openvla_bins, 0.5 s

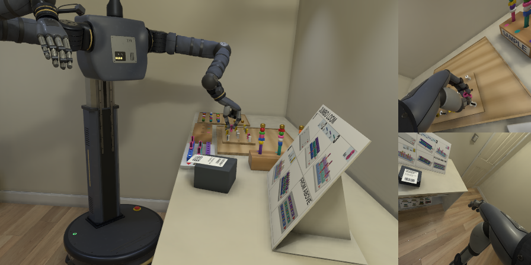R -397 -190 861, -4 97 26, 59 23 -78, 96, tips 15 -30 113, 21 123 113, 4 124 114, -13 124 110, -29 118 91. L 146 -31 1358, -3 96 26, -99 1 -16, 4, tips 16 -36 124, 24 -55 126, 7 -54 126, -10 -41 59, -22 -41 54. Base. Camera 410, 4 -96 -26

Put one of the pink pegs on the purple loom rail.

128 128 128 128 128 128 255 128 128 128 128 128 128 128 128 128 128 128 128 128 128 128 66 144 67 129 152 133 0 128 128 128 128 128 128 128 128 128 128 128 128 128 128 128 128 128 128
